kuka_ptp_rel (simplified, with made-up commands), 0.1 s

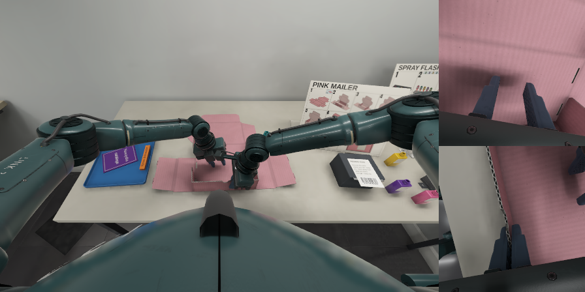R joints 82 27 -118 102 78 -47 -14, 390 -46 48, -1 26 -97, 100 4 0, 3. L joints 70 16 -100 72 86 -54 55, 492 5 32, 1 -30 -95, 1 -95 30, 34. Torso joints 494. Base. Head 0 50. Camera 106 0 598, 64 0 -77, 0 -100 0

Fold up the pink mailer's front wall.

R: PTP_REL {A1 -0.14, A2 -0.12, A3 0.00, A4 -0.26, A5 0.03, A6 0.07, A7 -0.12}
R: GRIP(0.3)
L: PTP_REL {A1 1.26, A2 0.67, A3 0.66, A4 1.26, A5 0.22, A6 -1.27, A7 0.88}
